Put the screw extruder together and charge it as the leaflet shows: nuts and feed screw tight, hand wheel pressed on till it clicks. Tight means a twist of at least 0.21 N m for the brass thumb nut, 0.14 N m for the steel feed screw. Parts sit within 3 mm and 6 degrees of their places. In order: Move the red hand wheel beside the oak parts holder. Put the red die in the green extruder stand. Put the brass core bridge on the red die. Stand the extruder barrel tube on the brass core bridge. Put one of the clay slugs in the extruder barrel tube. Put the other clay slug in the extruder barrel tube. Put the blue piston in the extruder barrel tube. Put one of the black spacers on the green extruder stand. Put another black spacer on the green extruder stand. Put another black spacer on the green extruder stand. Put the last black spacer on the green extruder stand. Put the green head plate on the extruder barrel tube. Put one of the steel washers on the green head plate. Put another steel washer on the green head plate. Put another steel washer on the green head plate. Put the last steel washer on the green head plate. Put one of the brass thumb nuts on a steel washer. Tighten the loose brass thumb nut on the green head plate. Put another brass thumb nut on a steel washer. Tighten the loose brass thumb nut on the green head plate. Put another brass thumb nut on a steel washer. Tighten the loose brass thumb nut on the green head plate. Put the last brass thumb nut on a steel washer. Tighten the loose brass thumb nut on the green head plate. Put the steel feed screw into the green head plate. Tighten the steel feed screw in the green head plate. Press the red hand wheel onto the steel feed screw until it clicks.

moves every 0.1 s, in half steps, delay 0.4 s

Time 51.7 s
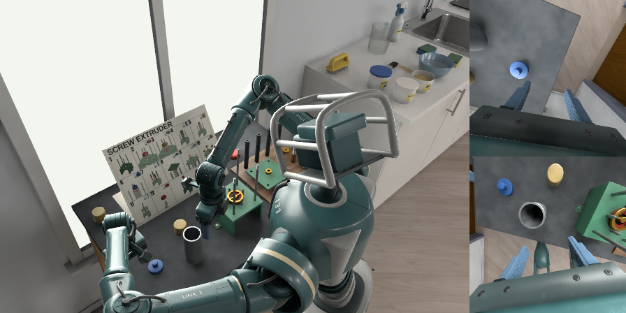C543 R488731421500600499536500593078e523651482 L428752396500600500429500430066e452679327

B511527442
B511530437
B511530436
B511527441
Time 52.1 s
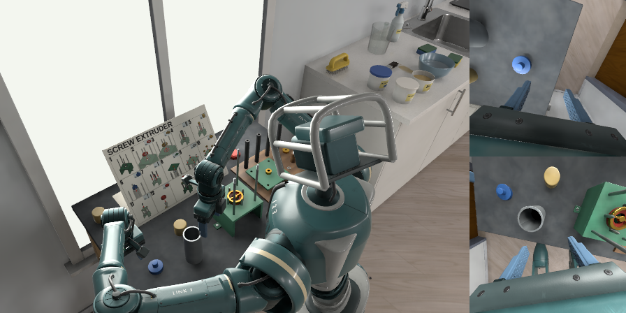C543 R486731423500600499542501591078e525650482 L425752402500600500424500435066e446679330

B509522452
B506516466
B503508482
hold
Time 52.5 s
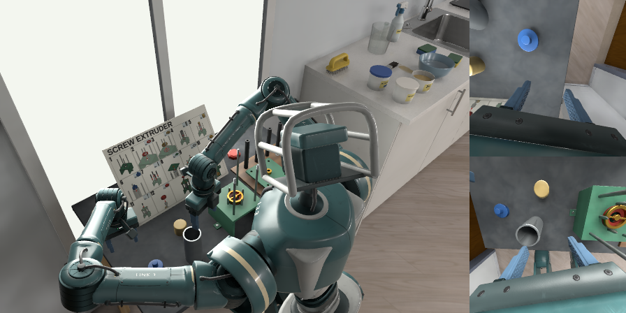C543 R481731429500600499560500580078e532650479 L417752423500600500412500452066e421679350

hold
hold
hold
hold
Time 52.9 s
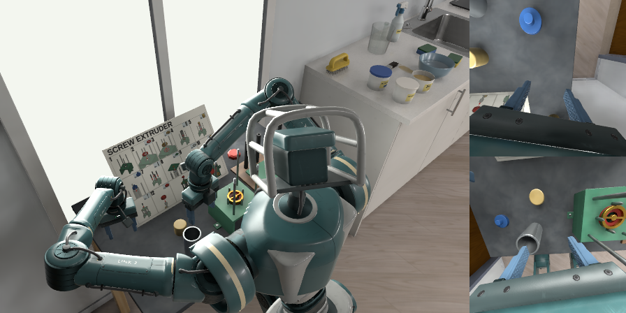C543 R480731432500600499566500575078e534650478 L416752429500600500409500458066e414679356

R500496500
R497480491500494500500
R493466483500488500500
R485484467500478500500
R479510456500468500500
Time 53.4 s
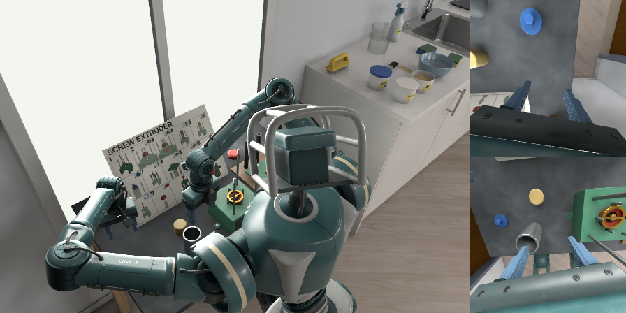C543 R480731432500600499565500576078e534650478 L416752429500600500409500458066e415679356

R475526452502464500500
R479534456502466500500
R488540472500474500500
R496540489500486500500e483516491
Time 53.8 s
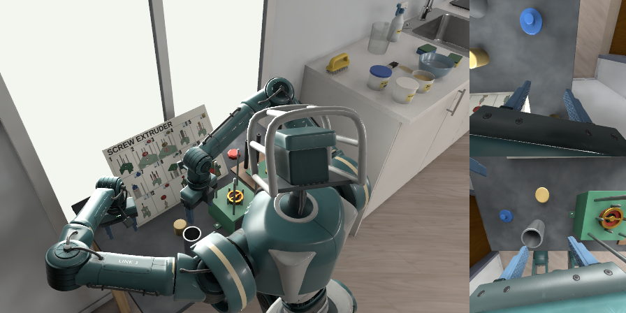C543 R478727427500600499555501583078e530651475 L416752429500600500409500458066e414679356

R498526498
hold
hold
hold
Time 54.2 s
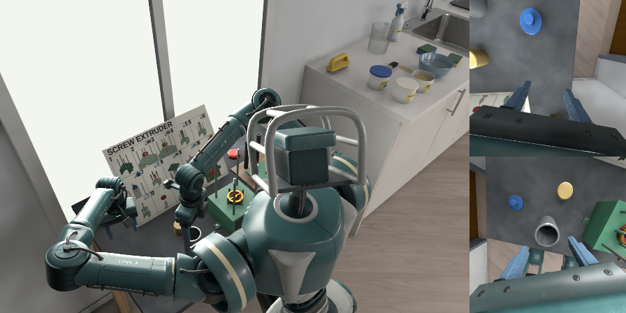C543 R474733419500600500537500593078e524656471 L416752429500600500409500458066e414679356

R497516504500490500500
R493534507500482500500
R493546507500482500500
R493548505500486500500
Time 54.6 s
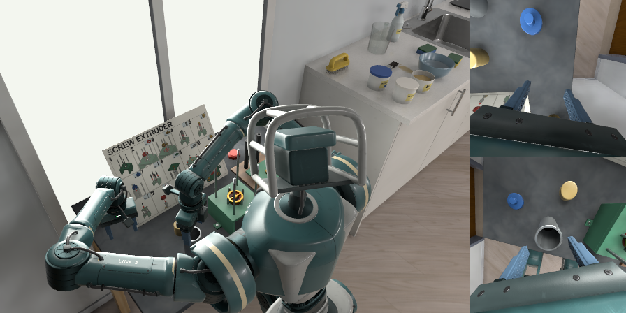C543 R474737419500600500535500594078e523656470 L416752429500600500409500458066e414679356

R495542503500492500500
R498534502
R500520500
R500506500
